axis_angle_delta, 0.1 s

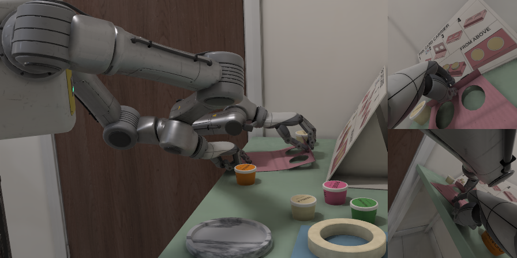R 558 208 783, 36 8 -93, 91 18 37, 0, tips 27 85 102, 32 121 130, 5 44 71, -11 41 63. L 784 212 837, 48 -14 -87, -84 23 -49, 0, tips 19 -54 131, 25 -68 134, 6 -69 134, -11 -69 131. Base. Camera 106 -1231 1334, 23 94 -26, 97 -25 -6

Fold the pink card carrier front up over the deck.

right position: 0.3 -0.4 -0.5; rotation: -0.27 0.42 0.86 3.5; thumb: 0.0 0.0 0.0; index: -0.1 -0.9 0.3; middle: 0.0 0.0 -0.1; ring: 0.0 0.0 0.0
left position: -1.6 0.6 2.9; rotation: -0.10 -0.92 0.37 0.2; thumb: -0.3 -0.3 -0.1; index: -0.1 0.5 -0.2; middle: 0.0 0.4 -0.2; ring: 0.0 0.1 0.0
base: 0.0 0.0 0.0
